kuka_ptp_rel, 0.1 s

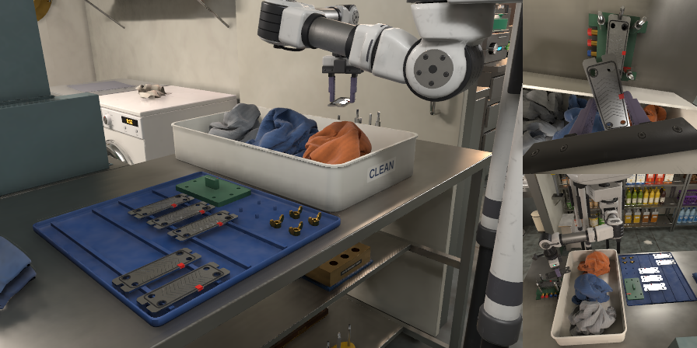R joints 13 102 91 90 78 89 -12, 527 -473 171, -1 0 -100, -100 1 1, 49. Torso joints 657. Base. Camera 205 821 403, 39 -86 -33, -91 -40 -3

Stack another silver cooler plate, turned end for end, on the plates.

PTP_REL {A1 3.63, A2 -1.15, A3 0.75, A4 -3.55, A5 0.79, A6 -0.20, A7 4.83}
GRIP(37.9)
